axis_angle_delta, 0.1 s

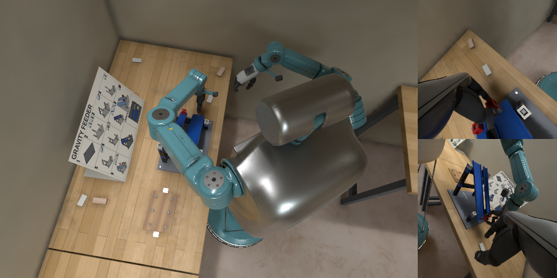R 411 -139 210, 0 0 -100, 25 97 0, 21, tips 15 22 125, 15 73 125, 6 43 74. L 464 49 104, -40 33 -86, -65 56 52, 7, tips 16 -30 124, 15 -61 126, 7 -45 63. Base. Camera -54 364 1282, 29 -22 -93, -50 -86 5

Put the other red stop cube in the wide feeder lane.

right position: 0.0 0.0 0.0; gripper: 2.2; thumb: 0.0 0.0 0.0; index: 0.0 0.0 0.0; middle: 0.0 0.0 0.0
left position: 0.0 0.0 -0.2; rotation: 0.38 0.60 -0.71 0.7; gripper: 0.0; thumb: 0.1 -0.8 -0.2; index: 0.1 0.8 -0.2; middle: 0.0 0.0 0.0
base: 0.0 0.0 0.0
